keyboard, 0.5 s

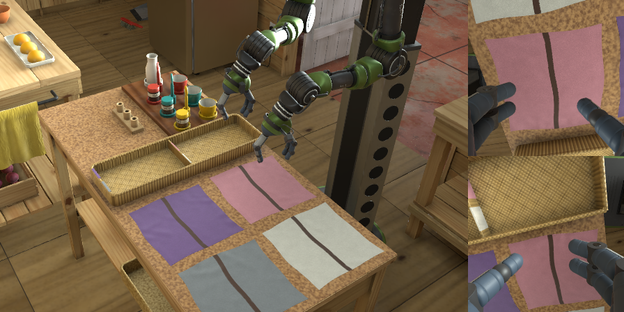R 38 988 1492, 0 100 1, 89 0 45, 49, tips 0 -34 146, 12 32 147, -12 32 147. L 156 1024 1322, 1 100 0, -95 0 -32, 66, tips 0 43 146, 12 -41 147, -12 -41 147. Base. Camera 1183, 2 61 79, 100 -3 0

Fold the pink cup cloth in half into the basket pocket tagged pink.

R> d27 f63 s37 q5 x1 L> d7 f42 s19 q7 x15 thumb 0 -9 -1 index 0 7 0 middle 0 7 0
